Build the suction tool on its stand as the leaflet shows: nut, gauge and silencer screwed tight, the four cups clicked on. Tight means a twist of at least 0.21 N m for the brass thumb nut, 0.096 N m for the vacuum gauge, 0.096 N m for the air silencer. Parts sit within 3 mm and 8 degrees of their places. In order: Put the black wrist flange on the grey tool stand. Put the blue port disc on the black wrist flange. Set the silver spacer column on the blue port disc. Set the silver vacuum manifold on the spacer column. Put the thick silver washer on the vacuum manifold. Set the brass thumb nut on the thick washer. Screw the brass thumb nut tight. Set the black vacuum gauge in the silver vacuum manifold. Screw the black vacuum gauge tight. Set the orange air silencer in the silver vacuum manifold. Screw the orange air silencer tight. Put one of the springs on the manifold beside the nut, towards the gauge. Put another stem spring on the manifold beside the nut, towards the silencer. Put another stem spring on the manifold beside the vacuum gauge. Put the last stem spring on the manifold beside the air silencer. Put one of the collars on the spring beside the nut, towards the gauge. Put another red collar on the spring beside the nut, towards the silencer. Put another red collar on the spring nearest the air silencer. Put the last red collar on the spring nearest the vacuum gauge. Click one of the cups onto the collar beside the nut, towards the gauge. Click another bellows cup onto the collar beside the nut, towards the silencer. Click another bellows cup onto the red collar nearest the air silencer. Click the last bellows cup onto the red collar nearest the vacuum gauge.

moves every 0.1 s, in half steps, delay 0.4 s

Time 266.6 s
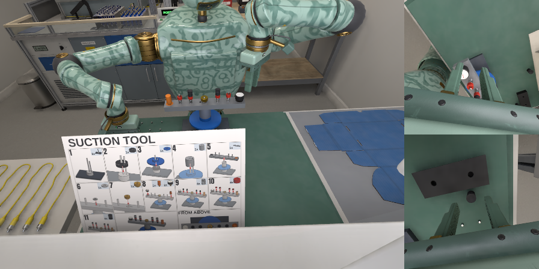C544 R431634375500600500400500498047e377577423 L545593396499600500438500422031e613549423

hold
hold
R501508498500500500488
R501520496
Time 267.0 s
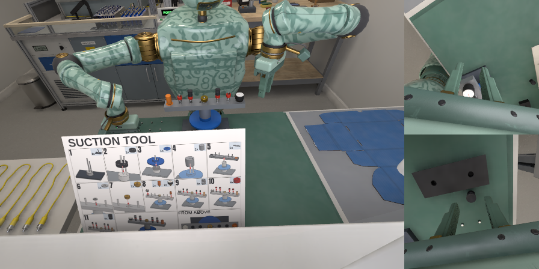C544 R431634375500600500400500498047e377577423 L551597396500600500438500422031e616552425

R501532496
R501536498498500499500
R499530502
R499518502
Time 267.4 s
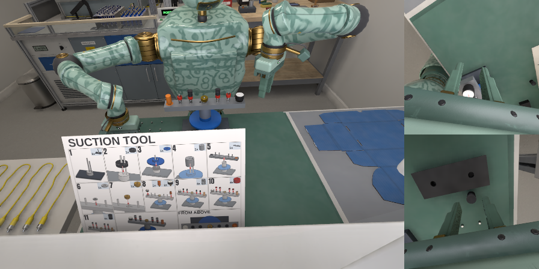C544 R431636375500600501400500498035e377578423 L552597396500600500438500422031e616551425

R500508500
hold
hold
R499498502499500502465
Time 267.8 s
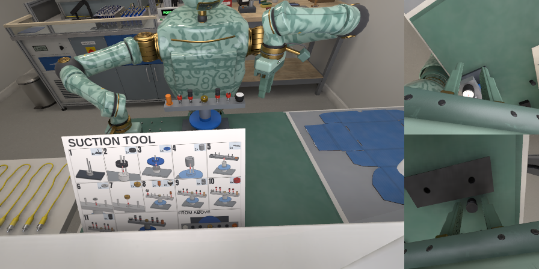C544 R431643375500600500400500498035e377581423 L551597396500600500438500422031e616551425

hold
R501498503500500500500
hold
R500500500
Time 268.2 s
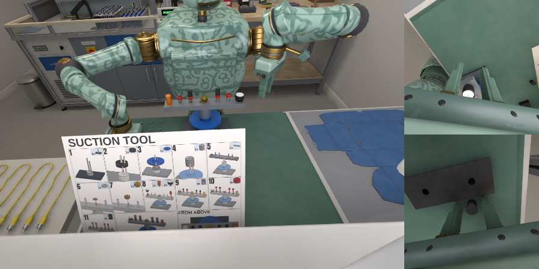C544 R431643374500600500400500498018e377581422 L551597396500600500438500422031e616551425

hold
hold
hold
R499482502
R501464503500504500500
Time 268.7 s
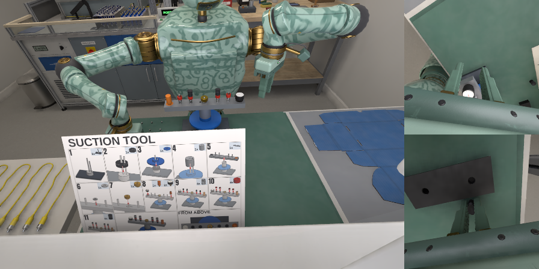C544 R431643374500600500400500498011e377581422 L552597396500600500438500422031e616551425

R507438504500510500500
R514418509500518500500e503460497
R524406516500526500500
R532404525500532500500
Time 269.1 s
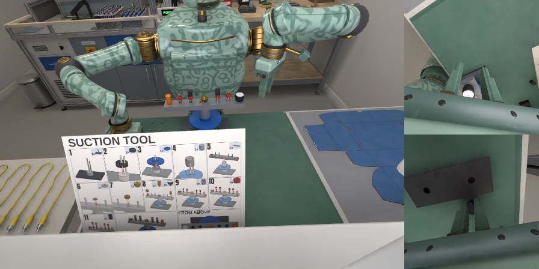C544 R431639375500600500400500499011e377580423 L551597396500600500438500422031e616551425

R542408532500536500500
R551416537500538500500
R560424542502540501500
R567432546503540499500
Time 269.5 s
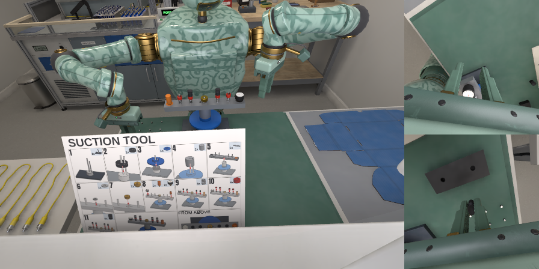C544 R436620378500600499401500517011e378572422 L552597396500600500438500422031e616552425

R572440550501540498500
R575448555500540500500
R580456559500538500500
R582464559501534498500
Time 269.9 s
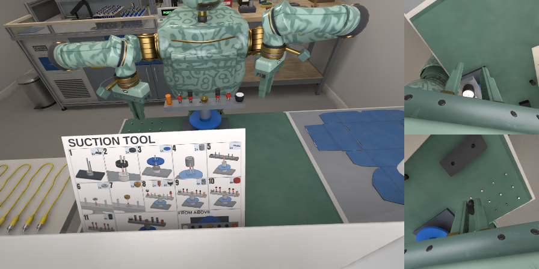C544 R448604387500600499410500544011e384564417 L552597396500600500438500422031e616552425

R583478557501528498500
R577490554501522498500
R556502541503514499500
R534512525503506499500
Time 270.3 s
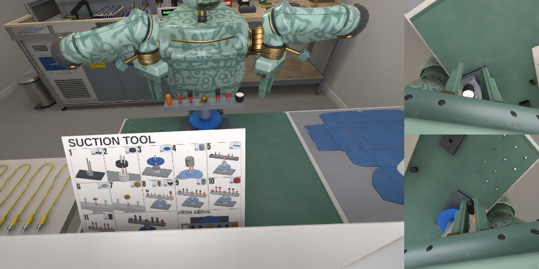C544 R465594399499600499426500567011e396560408 L552597396500600500438500422031e616552425

R515512513
L499500502
hold
hold
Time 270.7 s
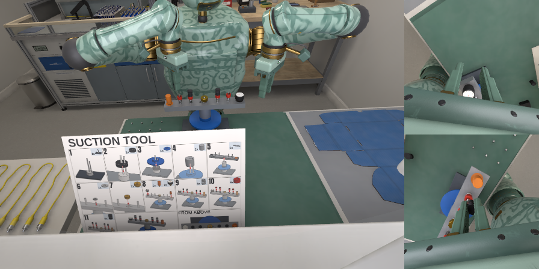C544 R477594407499600500434500575011e408560401 L552597396500600500438500422031e616552425

R500504492
R500510485503500499500
R499512489
R499512496
R500510500
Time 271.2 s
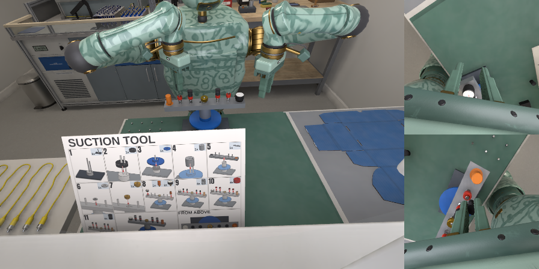C544 R477595408500600500434500575011e408561400 L552597396500600500438500422031e616552425

R500510500500500500510
R500506500500500500506
hold
hold
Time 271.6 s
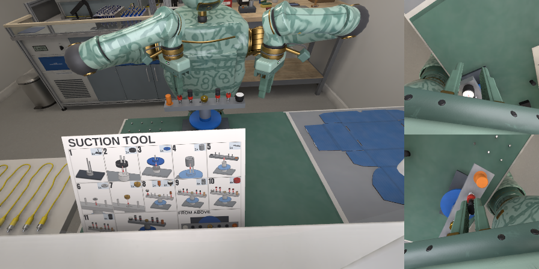C544 R477597405500600501434499575011e408563400 L552597396500600500438500422031e616552425

hold
R499502502
R499504502
R499504502
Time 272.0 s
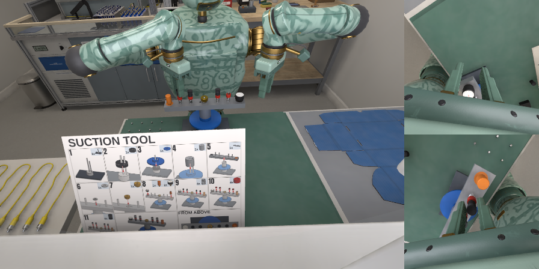C544 R477599405500600501434499575021e408563400 L552597396500600500438500422031e616552425

R502506501
hold
R499502502
R499500502500500500491
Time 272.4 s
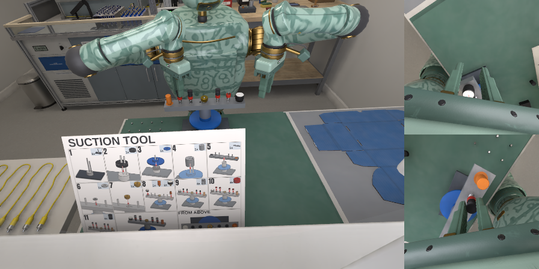C544 R477599405500600501434499575018e407564400 L552597396500600500438500422031e616552425

R499500502500500500491
R499500502500500500491
hold
hold
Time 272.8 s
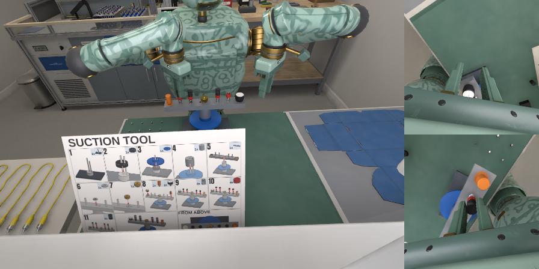C544 R478600405500600501434499575018e408564400 L552597396500600500438500422031e616552425

R500504500
R500510500
R500514500
R500518500
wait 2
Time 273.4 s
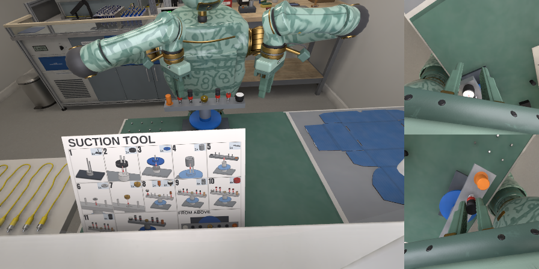C544 R478600405500600501434499575017e407564400 L552597396500600499438500422031e616552425

R500510500
R500504500
R500500500
R500494500
hold
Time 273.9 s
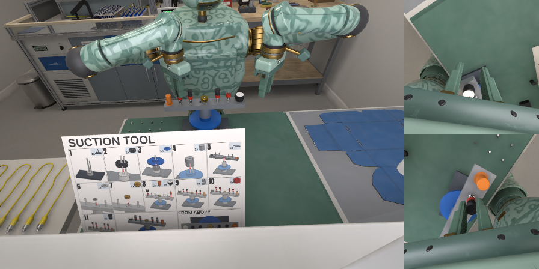C544 R477600405501600501434500575017e407565400 L552597396500600500438500422031e616552425

hold
R500494500500500500514
hold
hold
hold
